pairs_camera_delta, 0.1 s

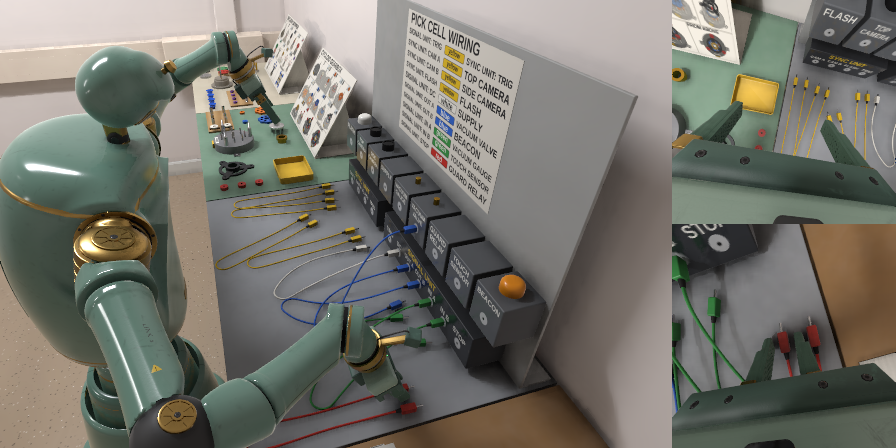R 116 297 825, 49 63 60, 23 57 -79, 29. L -183 -321 1278, 48 62 62, 28 56 -78, 110. Camera 742, 0 -81 -58

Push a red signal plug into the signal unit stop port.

R: position x=-1 y=+0 z=+0 grip=-29 | L: position x=+0 y=+0 z=+0
